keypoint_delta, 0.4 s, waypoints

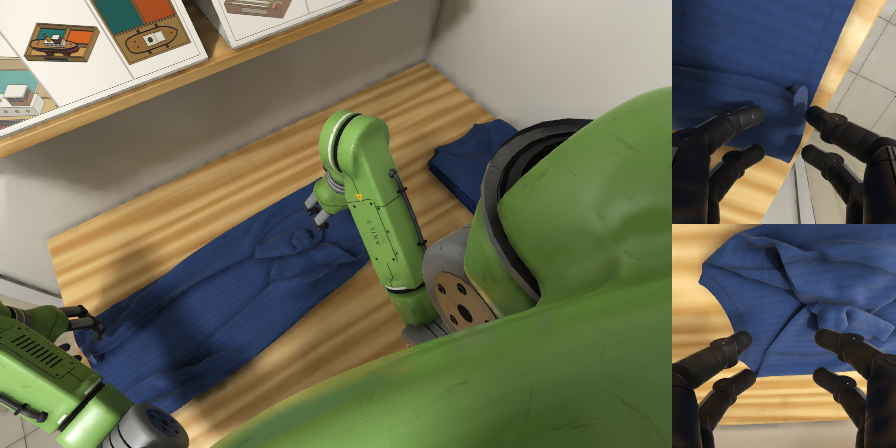R -2 571 332, -11 98 18, -86 0 -51, 49, tips 18 -33 147, 18 33 147, -18 33 146, -18 -33 146. L -502 665 87, 0 100 0, -57 0 -82, 32, tips 19 24 147, 18 -24 147, -18 -24 147, -18 24 147. Base. Camera 1521, 0 89 46, 100 0 0

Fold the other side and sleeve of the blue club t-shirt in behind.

R500500499504500503496500499t500501500i500500500m500500500r500500500 L500494501498500494502500502t500501501i500499500m500500500r500500500 B500500500
